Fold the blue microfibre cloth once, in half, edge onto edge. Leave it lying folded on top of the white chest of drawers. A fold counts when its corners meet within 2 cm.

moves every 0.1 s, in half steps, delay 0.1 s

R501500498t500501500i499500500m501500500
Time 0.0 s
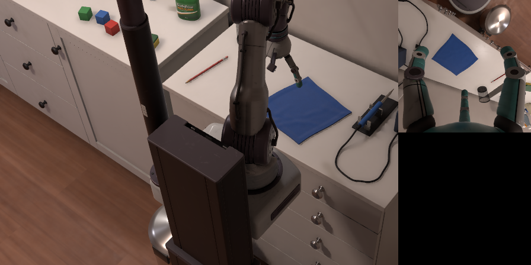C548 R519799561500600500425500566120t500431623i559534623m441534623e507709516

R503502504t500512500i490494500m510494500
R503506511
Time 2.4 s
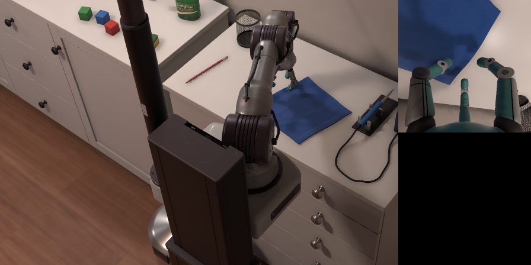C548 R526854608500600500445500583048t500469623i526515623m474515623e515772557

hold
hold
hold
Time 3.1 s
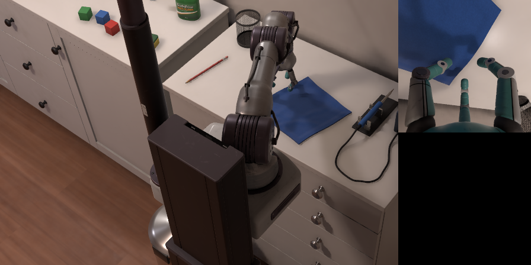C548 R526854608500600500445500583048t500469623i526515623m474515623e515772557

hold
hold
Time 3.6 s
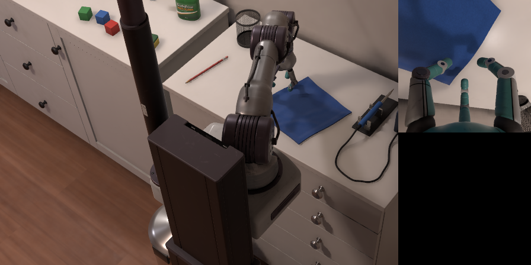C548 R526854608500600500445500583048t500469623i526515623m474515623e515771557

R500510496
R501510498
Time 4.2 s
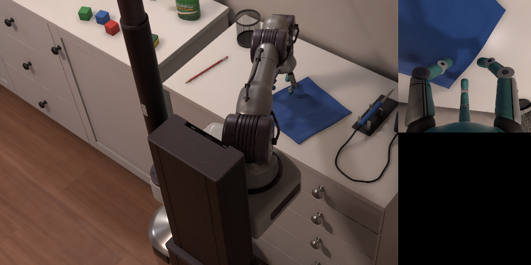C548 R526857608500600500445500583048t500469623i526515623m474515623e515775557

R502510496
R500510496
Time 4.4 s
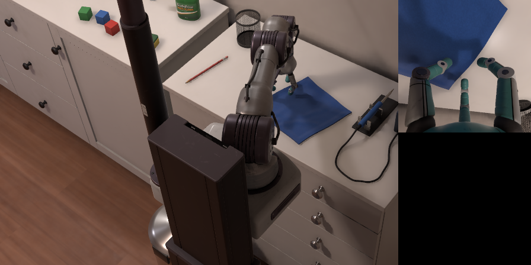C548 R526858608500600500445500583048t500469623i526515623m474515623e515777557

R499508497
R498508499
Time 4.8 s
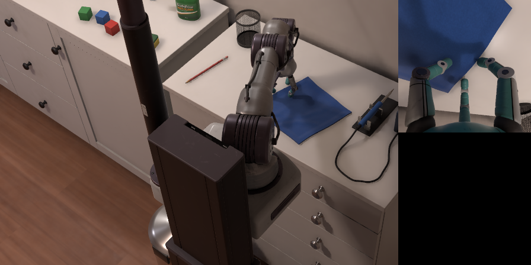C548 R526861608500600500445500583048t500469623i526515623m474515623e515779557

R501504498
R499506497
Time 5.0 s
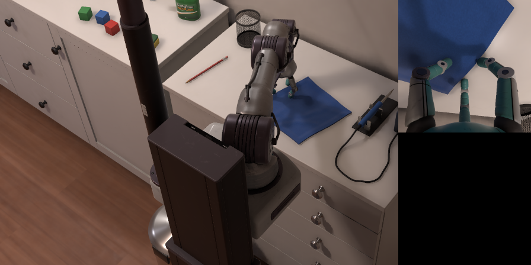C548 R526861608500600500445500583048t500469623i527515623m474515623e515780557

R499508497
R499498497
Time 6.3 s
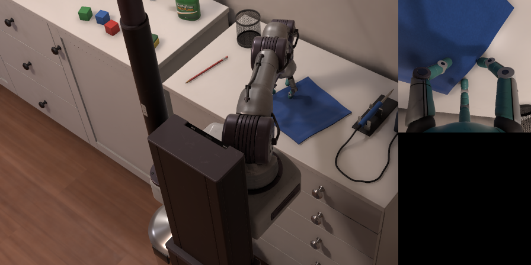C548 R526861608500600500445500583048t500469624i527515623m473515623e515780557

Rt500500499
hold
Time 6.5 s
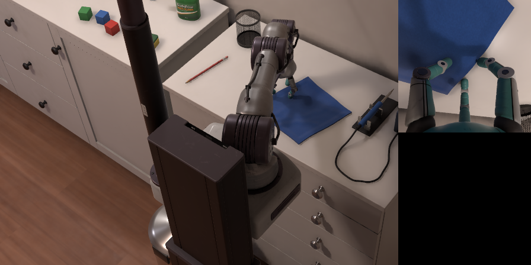C548 R526861608500600500445500583048t500469623i527515623m473515623e515781557

hold
hold
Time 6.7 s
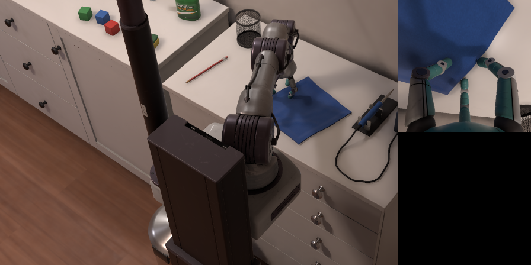C548 R526862608500600500445500583048t500469622i527515623m473515623e515781557

Rt500502501i497498500m503498500
Rt500504501
hold
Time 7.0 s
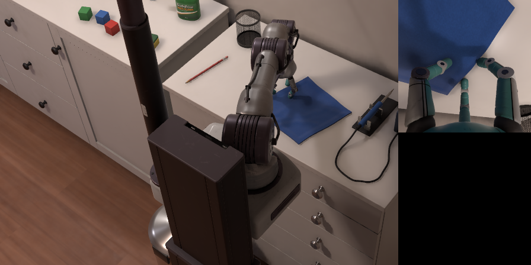C548 R526861608500600500445500583045t500470623i525514623m475514623e515781557

R499504497t500508498i490494497m510494497
Rt500516494i480488491m520488491
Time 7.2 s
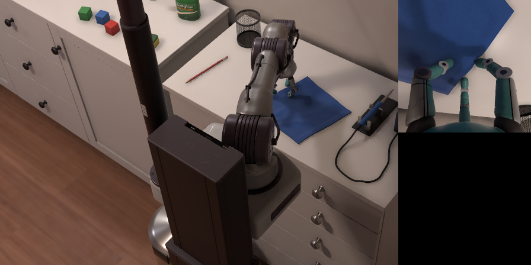C548 R526862608500600500445500583039t500473623i522513623m478513623e515781557

Rt500517494i479488490m521488490
Rt500509498i490494496m510494496
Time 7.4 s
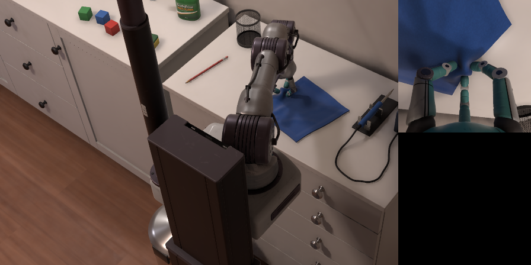C548 R526862608500600500445500583010t500485619i509505617m491505617e515781557

Rt500500502i500500502m500500502
Rt500497503i502501503m498501503
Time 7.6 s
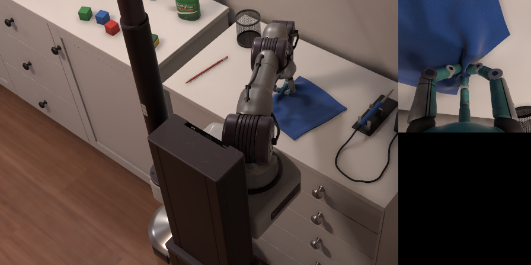C548 R526862608500600500445500583010t500486619i509505618m491505618e515781557

Ri503501503m498501503
Rm498501502
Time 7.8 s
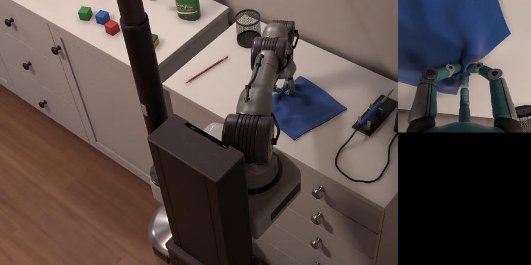C548 R526862608500600500445500583012t500485620i510506620m490506620e515781557

Rt500497502i502501502m498501502
Ri502501501
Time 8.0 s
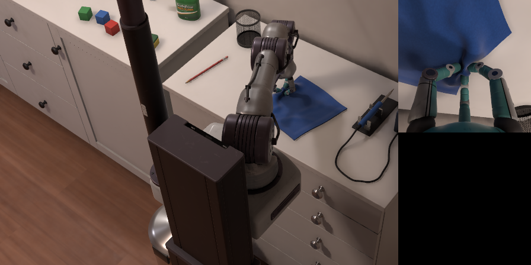C548 R526862608500600500445500583015t500485621i512507622m489507621e515781557

Ri502501501m498501501
Rt500495502i504502501m496503501
Rt500493502i506504501m493504501
Rt500493502i506504501m493504501
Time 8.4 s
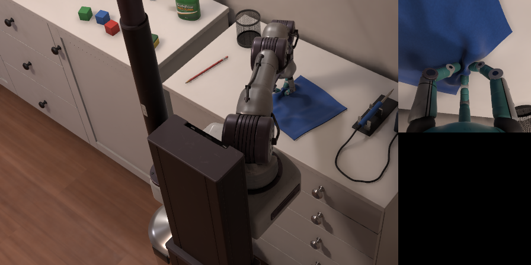C548 R526862608500600500445500583019t500484621i514508622m487508622e515781557

Rt500493502m493504502
Rt500493502
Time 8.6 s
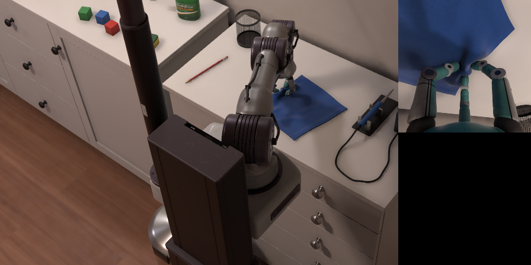C548 R526862608500600500445500583026t500481622i518510623m483510622e515780557

R502504496t500493502m496502501
Rm496502501
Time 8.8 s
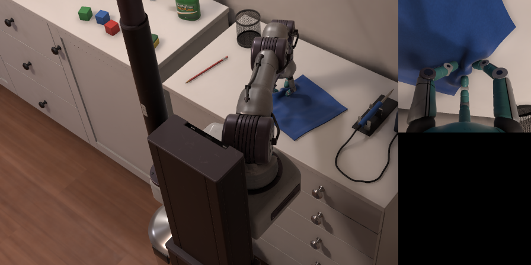C548 R526862608500600500445500583031t500479622i519511623m481511623e515781557

Rt500494502
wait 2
Rt500501500i495497499m504498499
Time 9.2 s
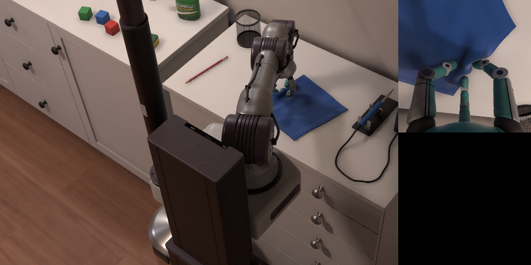C548 R526862608500600500445500583032t500478622i519511623m479512623e515781557

Rt500511496i484491493m516491493
Rt500520491i475486485m526485485
Rt500521490i476486483m525486483
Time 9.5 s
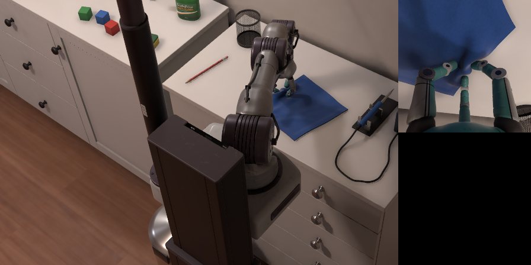C548 R526862608500600500445500583014t500485620i510506620m488507620e515781557

Rt500512494i485492490m515491490
R499500497t500507498i490494495m510494495
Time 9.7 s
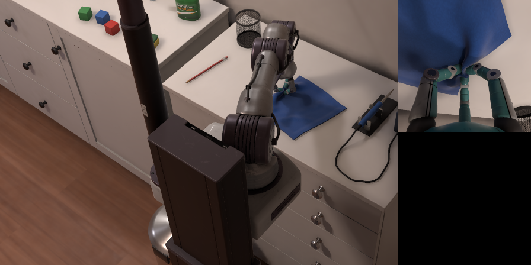C548 R526862608500600500445500583005t500489619i507504618m492505618e515781557

Rt500504499i495497498m506497498
Rt500501501i497498500m503498500
Rt500500501i499500501m501499501
Rt500499501i501500501m500500501
Rt500499501i501501501m499501501
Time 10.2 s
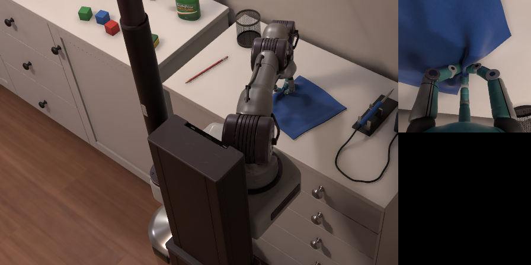C548 R526862608500600500445500583009t500489620i509505621m490506621e515781557

Rt500498502i502501501m498501501
R500504496t500503500i495497498m505497498
Rt500510495i485492490m514492491
Rt500518489i477487481m523487482
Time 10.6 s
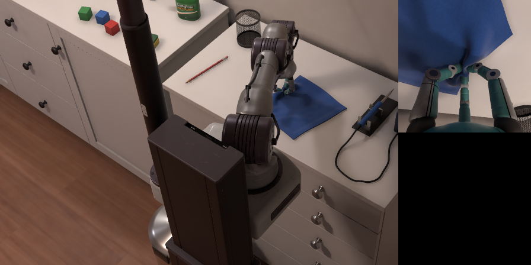C548 R526862608500600500445500583007t500490621i508505621m491505621e515781557

R499502497
hold
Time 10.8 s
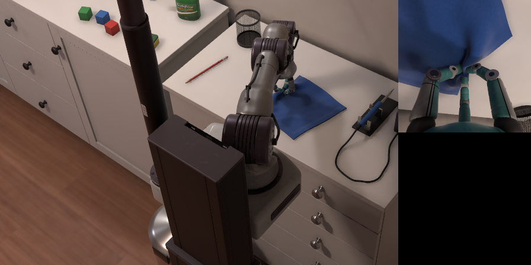C548 R526862608500600500445500583004t500491620i507504620m492504620e515781557

R499504497
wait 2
R501502498
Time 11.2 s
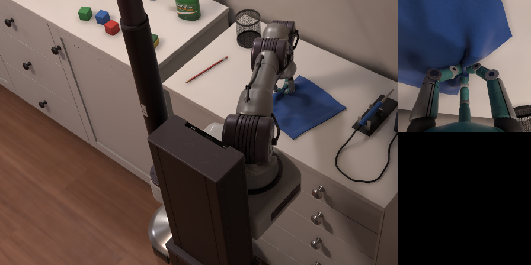C548 R526862608500600500445500583004t500491620i507504620m492504620e515781557

hold
hold
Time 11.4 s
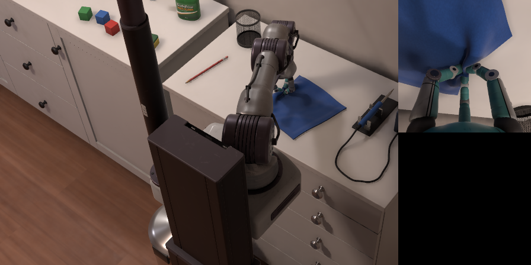C548 R526862608500600500445500583004t500491620i507504620m492504620e515781557

R500494496
R500484496
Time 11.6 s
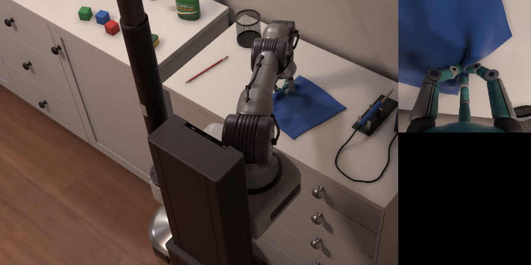C548 R526862608500600500445500583004t500491620i507504620m492504620e515780557

R501474494
R503466490
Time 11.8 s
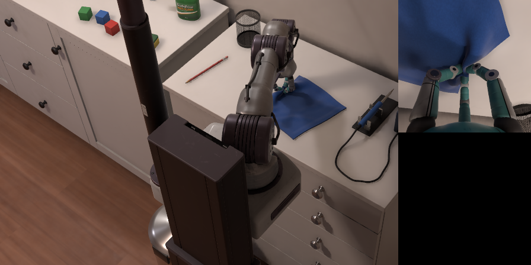C548 R526859608500600500445500583004t500491620i507504620m492504620e515777557

R508460486
R511458483
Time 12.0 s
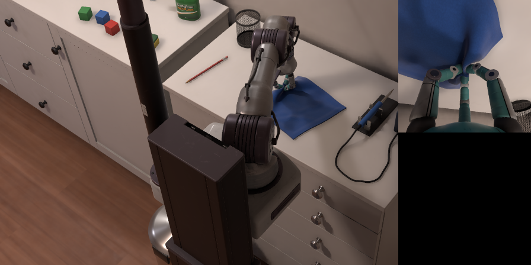C548 R527855607500600500445500583004t500491620i507504620m492504620e515771557

R514458478
R516458474
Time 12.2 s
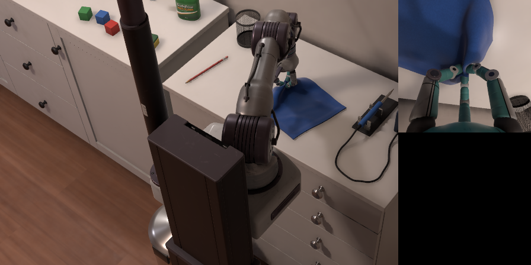C548 R528851605500600500445500583004t500491620i507504620m492504620e516765556

R518462471
R519466469
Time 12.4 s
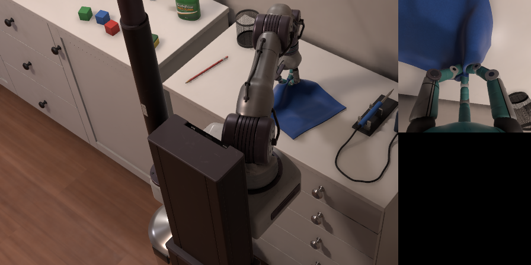C548 R530847602500600500445500583004t500491620i507504620m492504620e518759555

R519474469
R515480472
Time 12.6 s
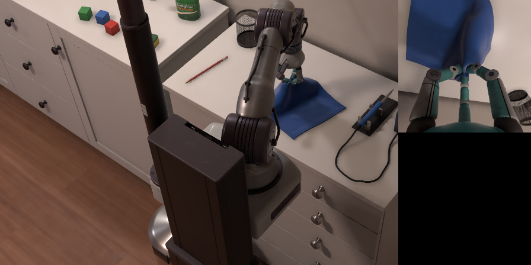C548 R532844599500600500445500583004t500491620i507504620m492504620e519754553

R509490482
R504496493
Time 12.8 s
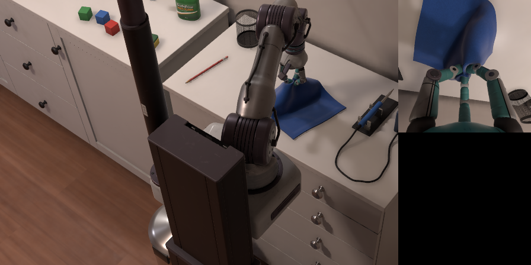C548 R533843597500600500445500583004t500491620i507504620m492504620e519752552

hold
hold
hold
